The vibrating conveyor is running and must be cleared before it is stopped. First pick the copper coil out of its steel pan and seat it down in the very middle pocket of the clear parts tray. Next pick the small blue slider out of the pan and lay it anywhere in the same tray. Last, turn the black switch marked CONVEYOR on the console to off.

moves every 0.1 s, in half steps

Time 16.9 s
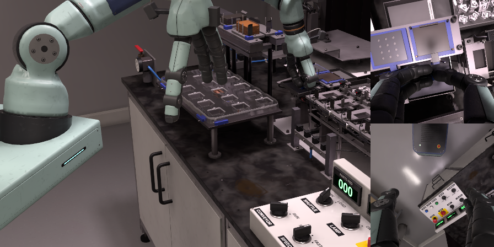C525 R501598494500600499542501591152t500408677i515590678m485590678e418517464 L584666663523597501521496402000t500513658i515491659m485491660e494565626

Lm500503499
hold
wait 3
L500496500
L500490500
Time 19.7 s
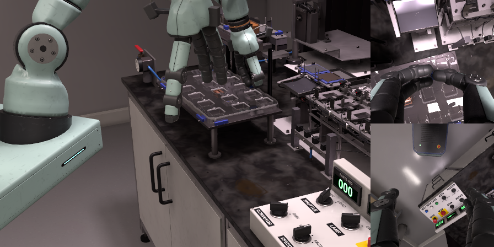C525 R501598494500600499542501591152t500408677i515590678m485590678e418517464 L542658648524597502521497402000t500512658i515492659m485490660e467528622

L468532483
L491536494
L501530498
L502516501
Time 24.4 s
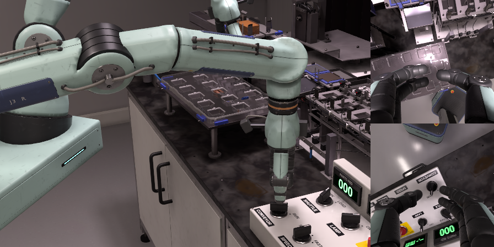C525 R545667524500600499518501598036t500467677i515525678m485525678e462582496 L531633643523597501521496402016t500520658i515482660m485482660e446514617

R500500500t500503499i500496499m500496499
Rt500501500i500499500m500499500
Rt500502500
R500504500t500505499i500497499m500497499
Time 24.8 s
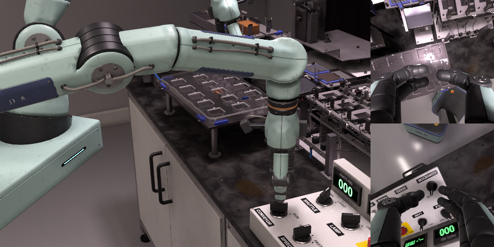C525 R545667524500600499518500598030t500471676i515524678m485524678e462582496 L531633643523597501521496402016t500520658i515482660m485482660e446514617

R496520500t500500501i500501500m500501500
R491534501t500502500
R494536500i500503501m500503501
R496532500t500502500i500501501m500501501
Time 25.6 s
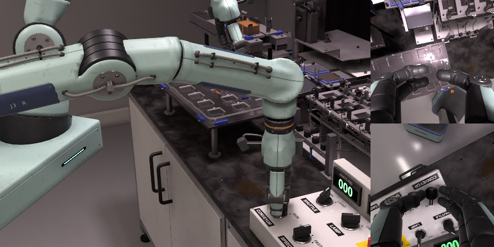C525 R543677524500600499518501598028t500474677i515525679m485525679e462585495 L531633643523597501521496402016t500520658i515482660m485482660e446514617

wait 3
Rt500503500i500496500m500496500
Rt500505500i500494500m500494500
Rt500505500i500494500m500494500
Rt500505500i500494499m500494499
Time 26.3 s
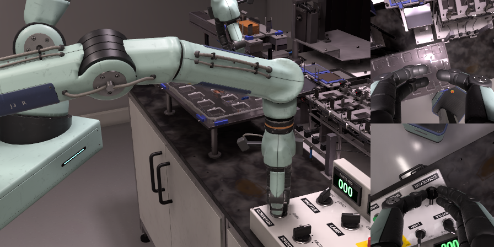C525 R543677524500600499518500598019t500478677i515520679m485520679e462584495 L531633643523597501521496402016t500520658i515482660m485482660e446514617

Rt500505500i500494499m500494499
Rt500505500i500494500m500494500
Rt500505500i500495500m500495500
Rt500502500i500495500m500501500
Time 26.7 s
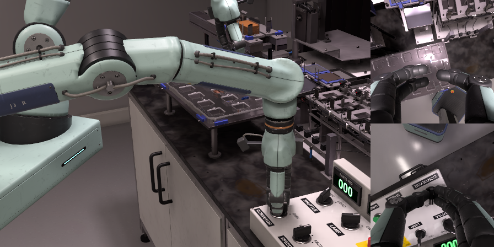C525 R543677524500600499518500598008t500483677i515513678m485515679e462584495 L531633643523597501521496402016t500520658i515482660m485482660e446514617

Rt500500499i500495500m500500499
Rt500503499i500499499m500496499
Rt500509497i500495498m500492498
Rt500514494i500491495m500489496
Rt500516493i500489495m500487494
R498500499500498500500
R498500499500488500500m500487495
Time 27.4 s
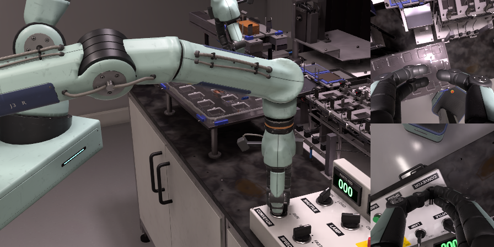C525 R543677524500600500517500598006t500484677i515512678m485515679e462584494 L531633643523597501521496402016t500520658i515482660m485482660e446514617

R498498499499474502500
R500498500499454502500
R500500500500438500500
R500500500500428500500
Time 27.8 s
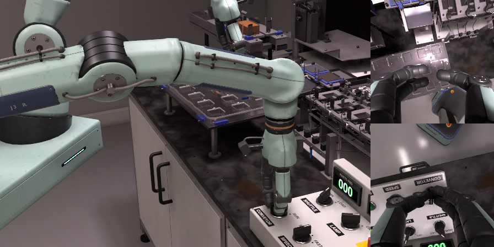C525 R543677524500600500487500599006t500484677i515512678m485515679e463585494 L531633643523597501521496402016t500520658i515482660m485482660e446514617

R500500500500422500500
R500500500500422500500
R499500502498424499500
R501500503498434499500
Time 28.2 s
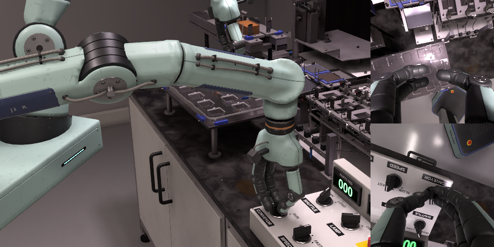C525 R543677523500600500436500577006t500484677i515511678m485514679e463585493 L531633643523597501521496402016t500520658i515482660m485482660e446514617

R500500504500450500500
R500500504500470500500
L501500498
hold
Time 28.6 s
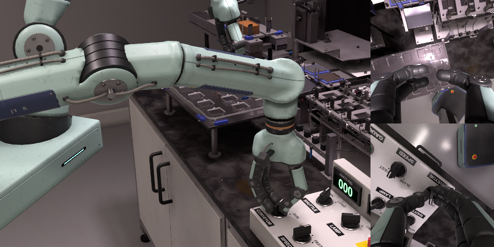C525 R543677523500600499419500559006t500484677i515512678m485514678e463586493 L531633643523597501521496402016t500520658i515482660m485482660e446514617

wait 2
Rt500514494i500489496m500488495
Rt500508496i500496497m500494497
Rt500497499i500505499m500504499
Rt500492500i500511500m500509500
Rt500491500i500511500m500510500
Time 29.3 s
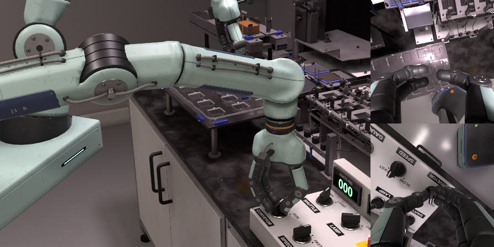C525 R543677524500600500419501559013t500481676i515516677m485517678e463586493 L531633643523597501521496402016t500520658i515482660m485482660e446514617

Rt500493501i500507501m500506501 L500498500
Rt500498500m500502500
R501500498 L500500500
hold
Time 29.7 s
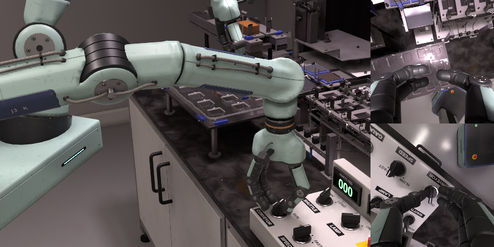C525 R544677524500600499419501559025t500475676i515523678m485523678e463586493 L531633643523597501521496402016t500520658i515482660m485482660e446514617

hold
hold
R500482500
R500462500
R500442500 L500498500
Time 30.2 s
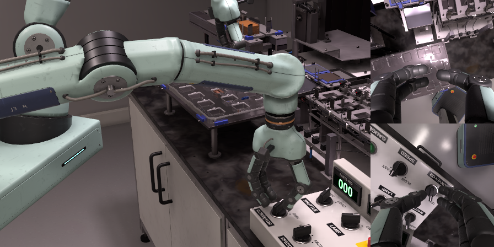C525 R544674524500600499419501559025t500475676i515523678m485523678e463584493 L531633643523597501520496402016t500520658i515482660m485482660e447514617

R500432500
R500418500
R500410500
R498422499
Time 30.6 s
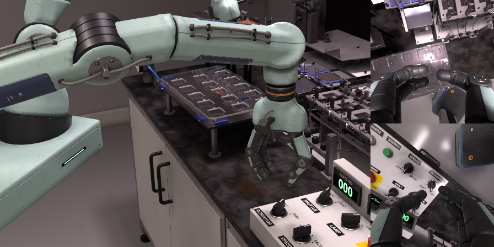C525 R544657524501600499419501559025t500475676i515523678m485523678e461576493 L531632643523597501521496402016t500520658i515482660m485482660e447514617

R498446499
R500472500
hold
hold
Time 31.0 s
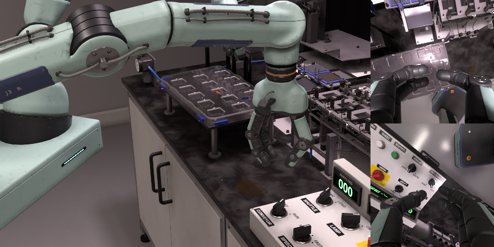C525 R544649524501600499419501559025t500475676i515523678m485523678e460574495 L531632643523597501521496402016t500520658i515482660m485482660e446514617

hold
R498500499
hold
hold
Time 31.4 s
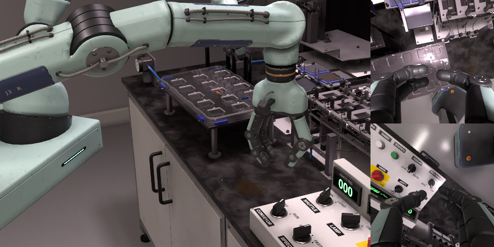C525 R543650524500600499419501559025t500475676i515523678m485523678e460573495 L531632643523597501521496402016t500520658i515482660m485482660e446514617

hold
hold
R500500500
hold
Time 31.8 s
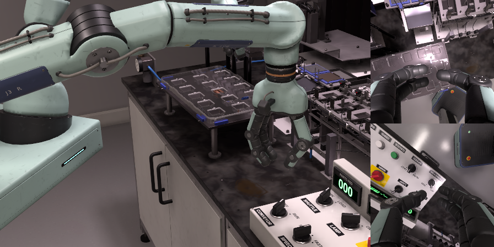C525 R544650524500600499419501559025t500475676i515523678m485523678e460574495 L531632643523597501521496402016t500520658i515482660m485482660e446514617

hold
hold
hold
hold
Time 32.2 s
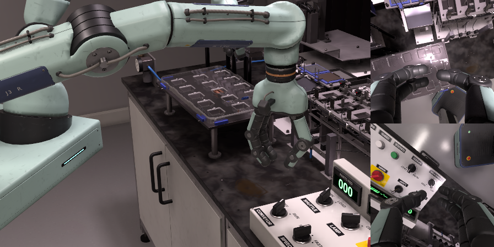C525 R544650524500600499419501559025t500475676i515523678m485523678e460574495 L531632643523597501521496402016t500520658i515482660m485482660e446514617

done
